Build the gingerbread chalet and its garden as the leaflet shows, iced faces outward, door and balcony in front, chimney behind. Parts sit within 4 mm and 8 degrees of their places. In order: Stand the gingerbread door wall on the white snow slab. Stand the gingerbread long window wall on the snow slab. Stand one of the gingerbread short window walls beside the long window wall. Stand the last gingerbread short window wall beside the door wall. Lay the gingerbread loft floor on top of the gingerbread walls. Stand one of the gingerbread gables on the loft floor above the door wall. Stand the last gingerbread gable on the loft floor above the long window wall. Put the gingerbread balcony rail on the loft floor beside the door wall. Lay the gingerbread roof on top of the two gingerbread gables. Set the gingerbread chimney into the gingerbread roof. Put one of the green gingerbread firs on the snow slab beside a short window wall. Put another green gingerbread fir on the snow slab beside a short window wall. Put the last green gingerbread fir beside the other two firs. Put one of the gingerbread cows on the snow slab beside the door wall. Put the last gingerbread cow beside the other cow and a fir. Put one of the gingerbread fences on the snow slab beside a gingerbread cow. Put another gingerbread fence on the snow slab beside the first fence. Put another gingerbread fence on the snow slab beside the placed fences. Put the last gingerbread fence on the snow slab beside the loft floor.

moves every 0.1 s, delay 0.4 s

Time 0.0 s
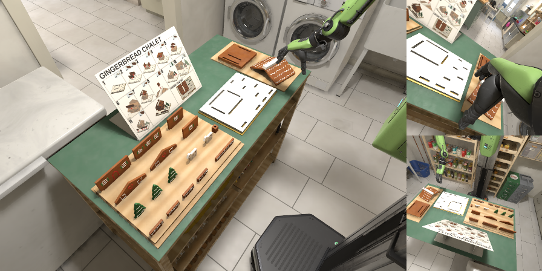C552 R586661472500600503425498566096t515488623i521606624m504606625r487607622e641550452

hold
R500497500
R500491500e500492500
R500484500e498483500
R500476500e502478500
R500472499e507476500
R500471499e507476499
R501475500e503477500
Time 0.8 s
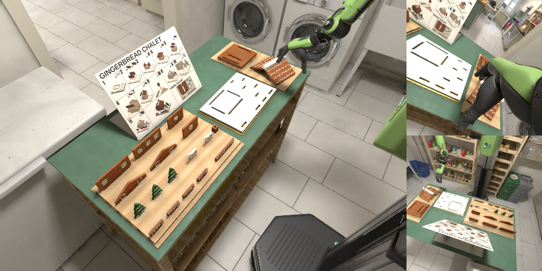C552 R586659472500600503425498566096t515488623i521606624m504606625r487607622e641549452

R501476500e501478500
R500477500e500478500
R500478499e498478500
R500482499e494479500
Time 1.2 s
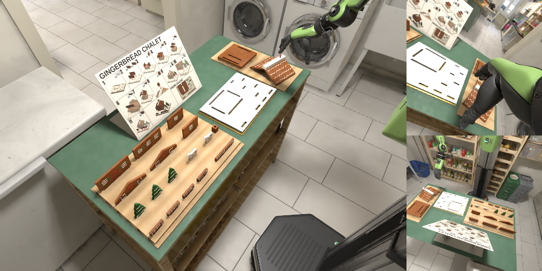C552 R586647472499600503425497566096t515488623i521606624m504606625r487607622e642539452

R500488499e494485500
hold
hold
R500501501
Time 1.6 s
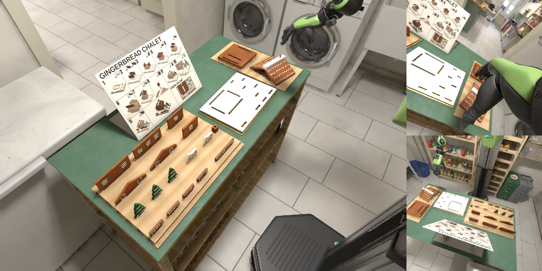C552 R586638471500600503425498566096t515488623i521606624m504606625r487607622e642529452

hold
hold
B504500500
B515500500
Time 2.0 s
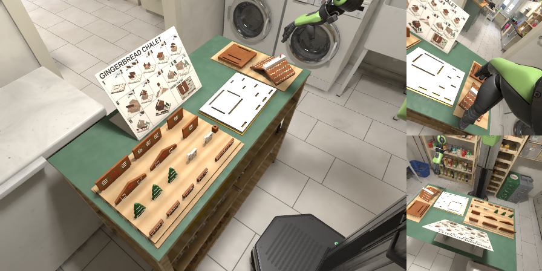C552 R586636471500600503425498566096t515488623i521606624m504606625r487607622e641525452

B530500500
B542500499
B544500499
B536500500
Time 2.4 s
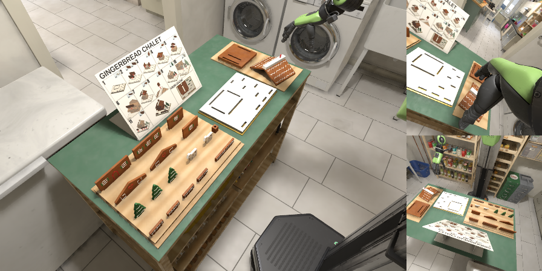C552 R586636472500600503425498566096t515488623i521606624m504606625r487607622e640525452

B521500500
B507500504
B499500514
B498500528
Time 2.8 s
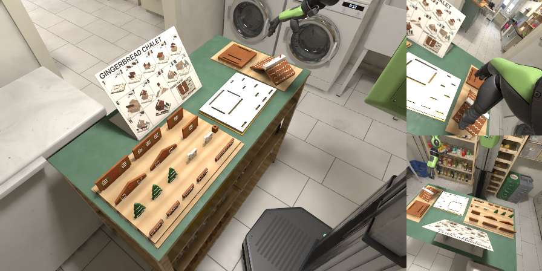C552 R572637484501600503425499566096t515488623i521606624m504606625r487607622e629525462

R497500500 B499500542
B500500555
B501500564
R498499499 B501500570
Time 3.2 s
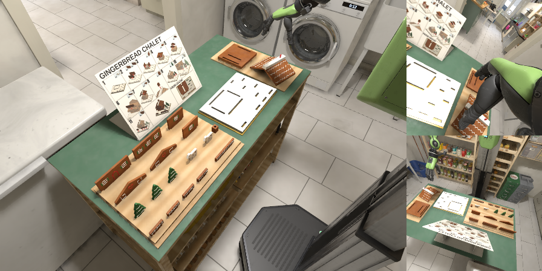C552 R568636484500600503424498564096t515488623i521606624m504606625r487607622e623525466

R500498497 B500500574
B499500575
B500500573
B500500568
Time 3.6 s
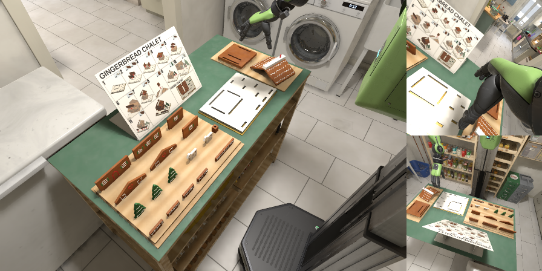C552 R543637475500600503414499551096t515488623i521606624m504606625r487607622e604525466

B500500561
R501500500 B500500551
B500500539
R502499500 B500500525
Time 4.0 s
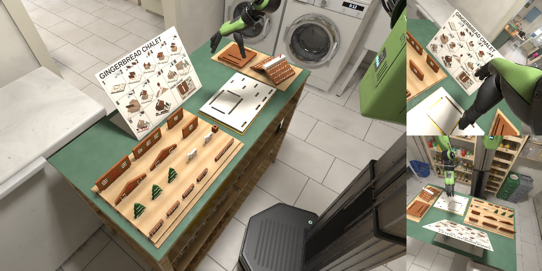C552 R517636456499600503405499531096t515488623i521606624m504606625r487607622e577525461

B500500511
R502500502
hold
hold
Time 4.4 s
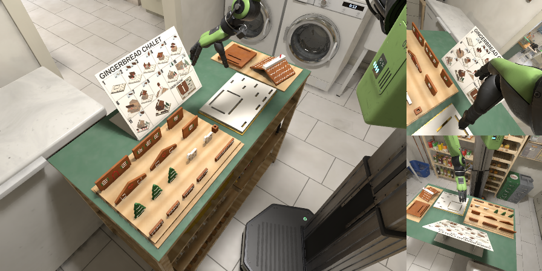C552 R502636441499600503401499517096t515488623i521606624m504606625r487607622e559525454

hold
hold
hold
hold
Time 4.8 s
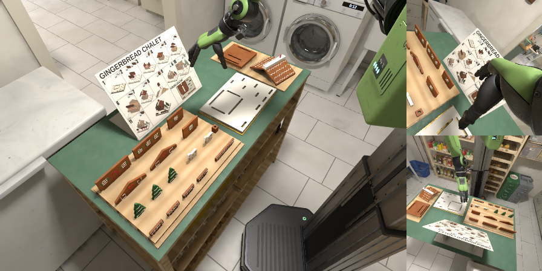C552 R501636441499600503401498516096t515488623i521606624m504606625r487607622e557525453

hold
B500500506
B500500518
B500500533
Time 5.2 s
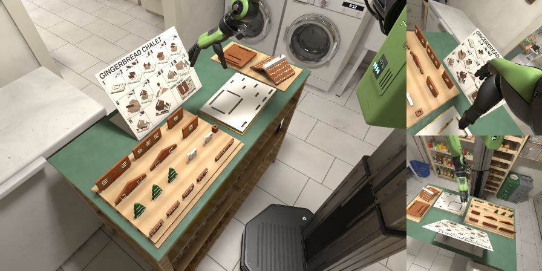C552 R501636441499600503401498516096t515488623i521606624m504606625r487607622e557525453

R498500498 B500500546
B500500557
R499500498 B500500566
B500500572
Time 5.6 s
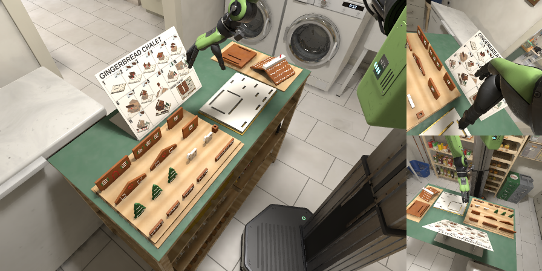C552 R498636437499600502401498513096t515488623i521606624m504606625r487607622e555525452

B500500575
R500500499 B500500575
B500500573
B500500569
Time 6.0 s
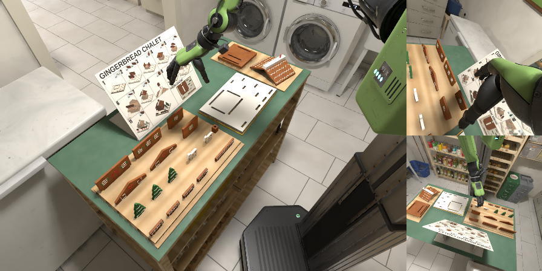C552 R483636415498600502400498495096t515488623i521606624m504606625r487607622e538525441

B500500562
B500500551
R501499501 B500500539
B500500526
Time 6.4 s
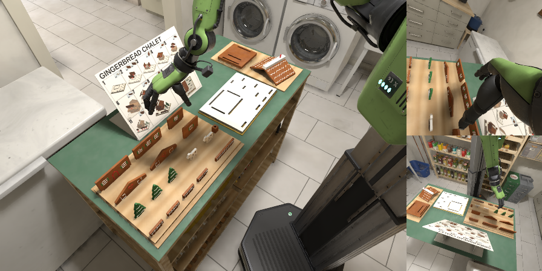C552 R470636385498600502404499473096t515488623i521606624m504606625r487607622e518525422

B500500513
R500500502
hold
hold
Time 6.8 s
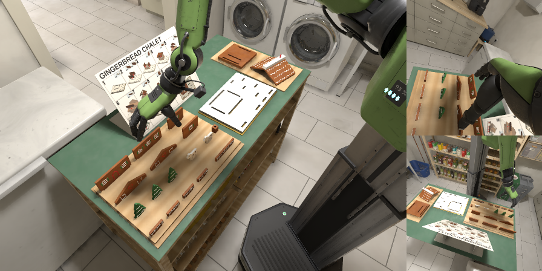C552 R466636364498600502408499460096t515488623i521606624m504606625r487607622e507525406

hold
hold
B500500502
B500500512
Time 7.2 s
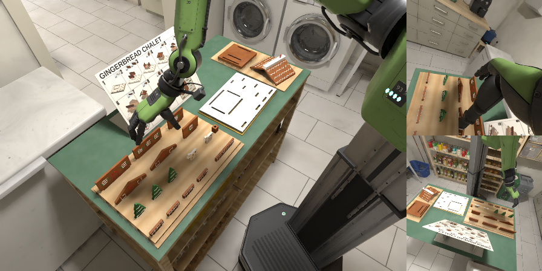C552 R466636363498600502409499459096t515488623i521606624m504606625r487607622e506525404

B500500527
R500500498 B500500542
B500500555
B500500565
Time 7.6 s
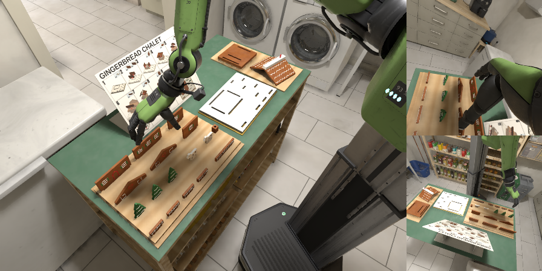C552 R466636362498600502409498458096t515488623i521606624m504606625r487607622e506525404

R500500498 B500500571
B500500572
B500500570
B500500565
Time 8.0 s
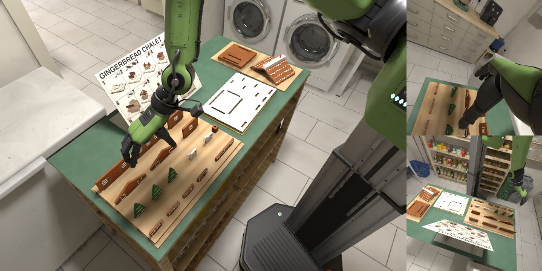C552 R464636342497600501415498447096t515488623i521606624m504606625r487607622e499525392

B500500557
B500500545
B500500531
R500500502 B500500515
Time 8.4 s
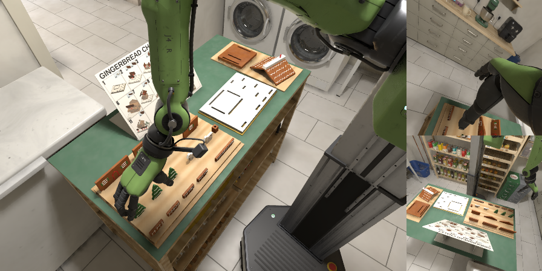C552 R468636311497600501429499430096t515488623i521606624m504606625r487607622e492525366

R500500503 B494500504
B480500499
B467500499
B463500500
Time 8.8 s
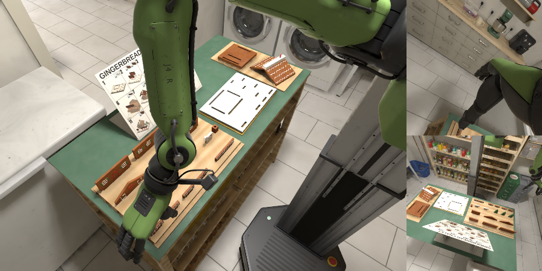C552 R473636293497600501438499422096t515488623i521606624m504606625r487607622e490525349

R504496504 B469500500
B484500500
hold
hold
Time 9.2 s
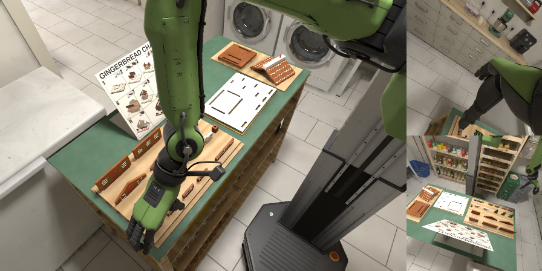C552 R478637301498600501438499422096t515488623i521606624m504606625r487607622e494525354

hold
hold
hold
hold
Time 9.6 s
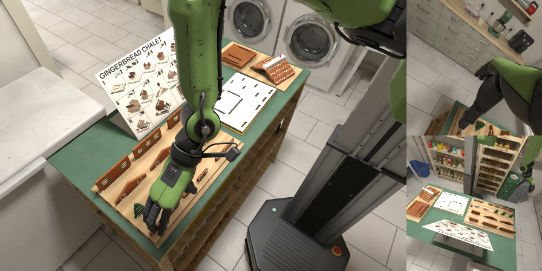C552 R483636306497600500438498422096t515488623i521606624m504606625r487607622e499525362

hold
hold
hold
R499501507499501500500r500498500
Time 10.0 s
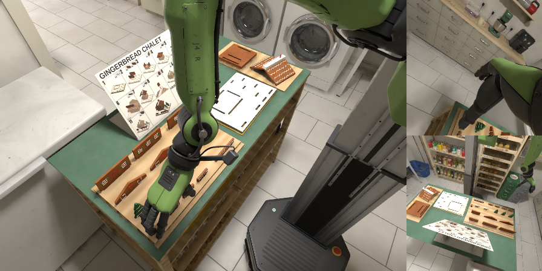C552 R483636306497600500438498422096t515488623i521606624m504606625r487607622e499525361

R498503514498502501500t500506502i500497501m500498500r500497500
R495506521498504501500t500503501m500497500r500497500
R492510527497505501500t500508502i500495501r500497500
R490513534496507502500t500501500i500497500m500497500
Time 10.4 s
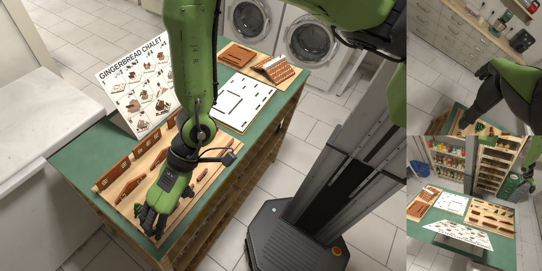C552 R482637306497600500438499422096t515488623i521606624m504606625r487607622e499525361

R490515539496510503500t500506501i500497501r500497500
R490515540496511504500t500514502i500493502m500495501
R489513537496512505500t500501500i500498500m500499500r500496500
R487512534496514505500t500504501i500497500m500498500
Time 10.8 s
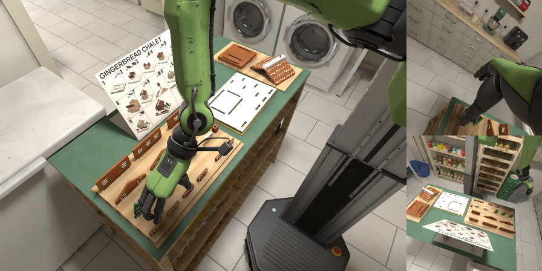C552 R479640316496600496433494426093t515494625i521601626m504603625r488602622e497531374

R484512532496515506500t500495498i500503498m500498499r500497500
R483511529497515506500t500498499i500499499m500496500r500498500
R483510526497515506500t500503500i500497500m500498500r500497500
R483509523497516505500t500500499i500497500m500497500r500497500
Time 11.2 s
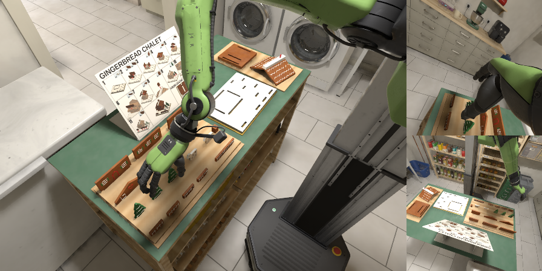C552 R474646332488599491422485439082t515501626i521596627m504600626r488599622e500546400

R483509521498516505500t500505500i500497500r500496500
R482508518499516505500t500516500i500490501m500494500
R481508515499516504500t500502500i500497500r500497500
R482506511499514503500t500504500i500497500m500497500r500498500
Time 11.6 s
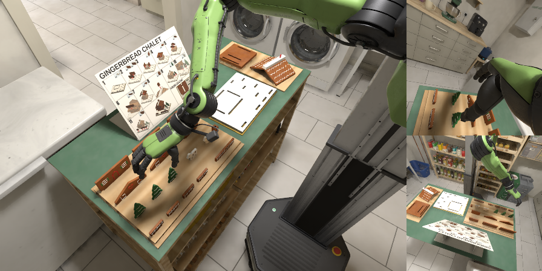C552 R466650344478597490412476459080t515500625i521595626m504597625r488596622e510565418

R484504508499511502500t500508499i500494499m500495500r500496500
R487502506499509502500t500499500i500501500m500499500r500497500
R490501504500507501500t500507499i500495500m500495500
Rt500492500i500503500m500499500
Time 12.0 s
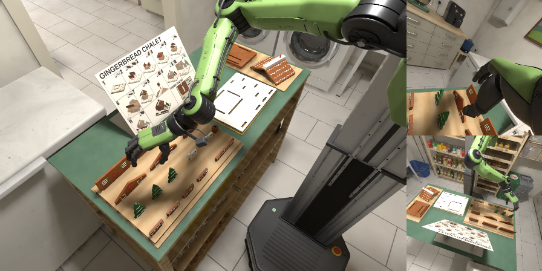C552 R458654351471595494406470481066t515509625i521588626m504591625r488592622e520583424

R498499500
Rt500493500m500501500
hold
R499500500t500501500i500499500m500499500r500498500
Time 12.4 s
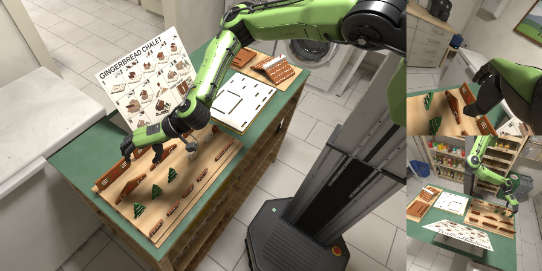C552 R453655354468595497405468493058t515513625i521585626m504588625r488589622e523592422

R496500501500502500500t500504500i500498500m500498500
R493501503500505500500t500502500m500497500r500497500
R489503505500508500500t500504500i500498500m500498500
R485504505500511500500t501513499i500492500m500495500r500497500
R479503506500513500500t500500499i500499500m500499500
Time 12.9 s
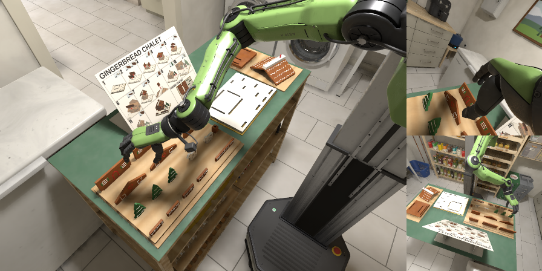C552 R452655354468595497406468493067t515506625i521588626m504588625r488588622e523593422

R475502507500515499500t500509499i500494500m500495500r500497500
R472502507500517498500t499497500i500499500m500498500
R471502506500517497500t499500500i500497500m500497500r500496500
R471502505500516496500t500498500
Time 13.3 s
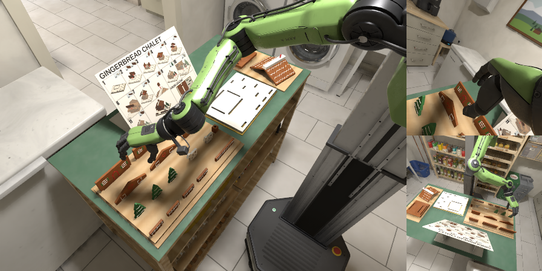C552 R447656356468595500405468504057t515512625i521584626m504584625r488585622e525600419

R471501506499515495500t500501500i500498500m500497500r500496500
R472501507499514494500t500505500i500497500m500499500
R474501508498513494500t500503500i500497500m500497500r500497500
R479502508498511494500t500505500i500496500
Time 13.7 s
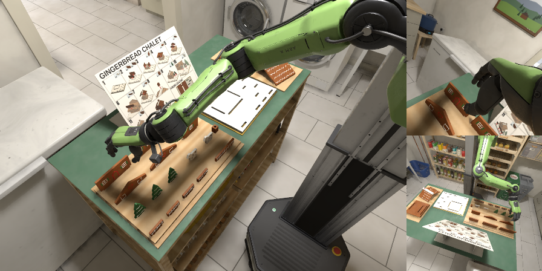C552 R436658359472596507408471526050t515515624i521580626m504581625r488582622e523610406

R485503506498508495500t501512498i500492498m500495499r500497500
R491502505498505497500t500501500i500498500m500499500
R495502503499503498500t500507499i500495499m500497499
R498501502499502499500t499495501i500503501m500499501
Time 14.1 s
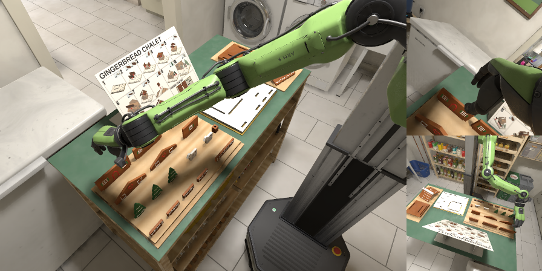C552 R423660361483598510413480546045t515518624i521577626m504578625r488578622e517612389

hold
hold
Ri500501500
hold
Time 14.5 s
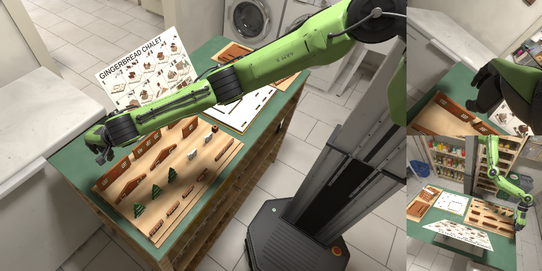C552 R418661363490599509417487553035t515523624i521572625m504575625r488575622e512610381

R500500500
R499502501500501499500
R498505502499502498500
R497507502499502498500
R497509502498502498500
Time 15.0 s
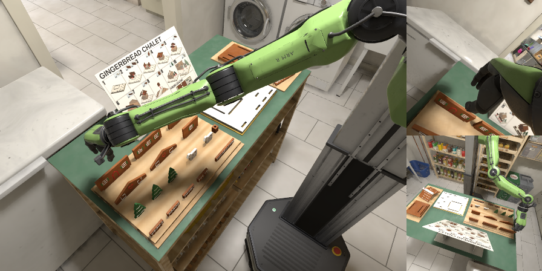C552 R418661363490599508417487554039t515520624i521574626m504574626r488575622e512609381

R498511503498503497500
R499512503498504496500
R500511502498503496500
R500509501498502497500
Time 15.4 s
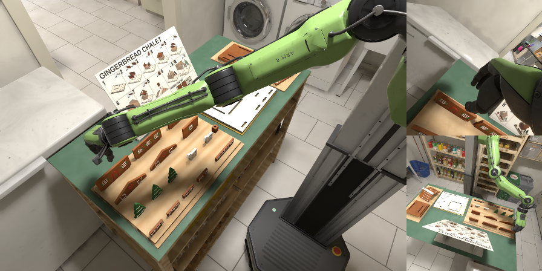C552 R417663364492599507418490556039t515520624i521574625m504574626r488575622e511609378

R501506500
R501503500499501499500
hold
hold
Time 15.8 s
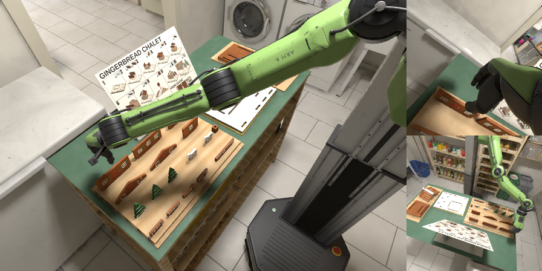C552 R417668365498600504420496560039t515520624i521574625m504574626r488575622e509606373

hold
R501500500
hold
hold
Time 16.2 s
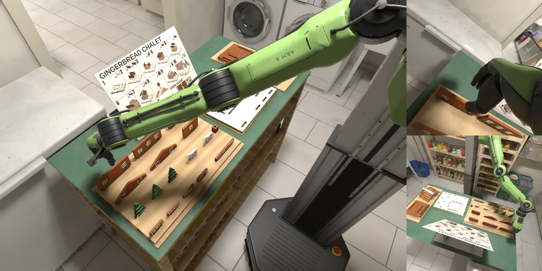C552 R417670365500600503421498561039t515520624i521574625m504574626r488575622e508605371

R500500500
hold
R500501500
hold
R500502500e500503501
R500502500e500505501
